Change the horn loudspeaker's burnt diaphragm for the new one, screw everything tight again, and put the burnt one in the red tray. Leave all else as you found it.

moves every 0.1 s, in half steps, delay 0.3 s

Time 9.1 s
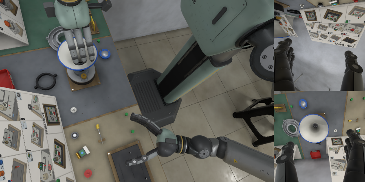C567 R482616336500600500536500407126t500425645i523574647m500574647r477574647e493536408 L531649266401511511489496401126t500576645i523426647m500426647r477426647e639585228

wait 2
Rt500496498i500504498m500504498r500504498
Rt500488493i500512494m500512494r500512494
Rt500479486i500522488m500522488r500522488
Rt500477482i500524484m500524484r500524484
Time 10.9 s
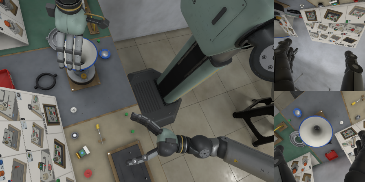C567 R481625338500600501483500401126t500406633i523591636m500591636r477591636e494533408 L531649266401511511489496401126t500576645i523426647m500426647r477426647e639585228

R496536510499570501500t500504503e483536503
R499528507499552501500i500498502m500498502r500498502e487528502
R500514506500530500500t500511506i500496502m500496502r500496502
Rt500501500i500500501m500500501r500500501
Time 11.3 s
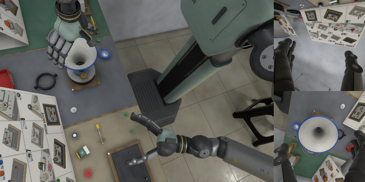C567 R479634339500600500431500427126t500414638i523586639m500586639r477586639e490540410 L531649266401511511489496401126t500576645i523426647m500426647r477426647e639584228

Rt500505502i500498501m500498501r500498501
Rt500496498i500501500m500501500r500501500
Ri500499500m500499500r500499500
hold
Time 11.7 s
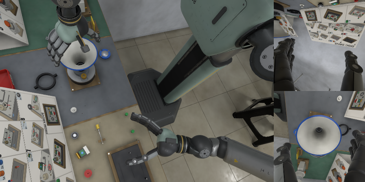C567 R479637340500600500419500442126t500418640i523584640m500584640r477584640e489544410 L531649266401511511489496401126t500576645i523426647m500426647r477426647e639584228

R503498506
hold
Ri500501500m500501500r500501500
hold
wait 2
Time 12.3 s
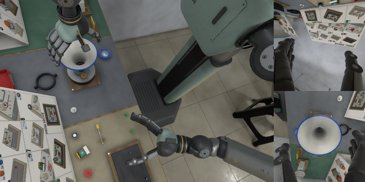C567 R479637340500600500419500442126t500415639i523583641m500583641r477583641e489544411 L531649266401511511489496401126t500576645i523426647m500426647r477426647e639584228

R500514506
R500532508
R499542510
R500540508
R500534506
R502526504
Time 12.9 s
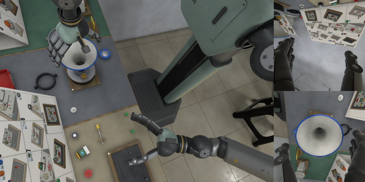C567 R479641341500600500419500441126t500415639i523584641m500584641r477584641e488546411 L531649266401511511489496401126t500576645i523426647m500426647r477426647e639584228

R503512503
hold
hold
Rt500501501i500497502m500497502r500497502
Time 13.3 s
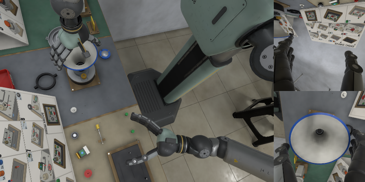C567 R479648342500600500419500441126t500415639i523584641m500584641r477584641e486550411 L531649266401511511489496401126t500576645i523426647m500426647r477426647e639584228

Rt500504503i500494504m500494504r500494504
Rt500505503
Rt500506503i500494503m500494503r500494503
Rt500506503i500493503m500498501r500493503
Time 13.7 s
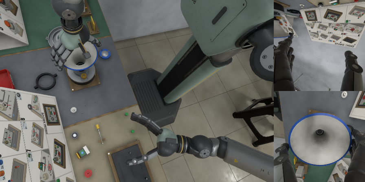C567 R479649342500600500419500441126t500415639i523583641m500583641r477583641e486551411 L531649266401511511489496401126t500576645i523426647m500426647r477426647e639584228

Rt500503502i500494502r500494502
Rt500498499
Ri500496501r500496501
Rt500502501i500498501m500496501r500498501
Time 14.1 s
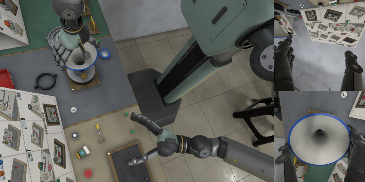C567 R479649342500600500419500441126t500421643i523575646m500580644r477575646e486551411 L531649266401511511489496401126t500576645i523426647m500426647r477426647e639584228

Rt500509504i500495502m500494503r500495502
Rt500514506i500492503m500491504r500492503
Rt500515506i500491503m500491504r500491503
Rt500515505i500490502m500489504r500490502
R502502504500492500500
R502502504499456501500e504488496
R502500504499418501500
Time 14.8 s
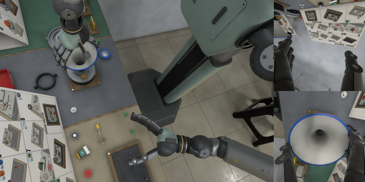C567 R479648342500600500419500442126t500422643i523571647m500578644r477572647e486551411 L531649266401511511489496401126t500576645i523426647m500426647r477426647e639584228

R503500503500396500500
R503500503500392500500e511476488
R502500504499392501500
R502500504499394501500
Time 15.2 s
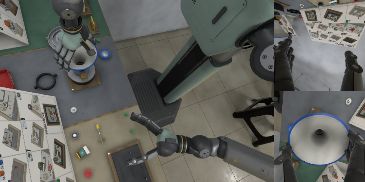C567 R479648342500600500440500420126t500422643i523570647m500578645r477570646e487548410 L531649266401511511489496401126t500576645i523426647m500426647r477426647e639584228

R502500504499394499500e512476490
R502500504499394499500
R500500503499396501500
R500500503499394501500
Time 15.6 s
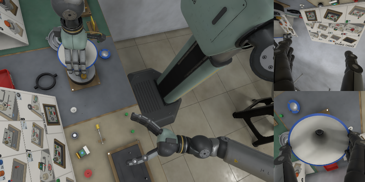C567 R479648342500600501515501401126t500422643i523569647m500577645r477570646e489543408 L531649266401511511489496401126t500576645i523426647m500426647r477426647e639584228

R500500503499396499500e504492493
R500500503499396499500 L500498503
R500500503499396499500e499504499
R500500503500394500500
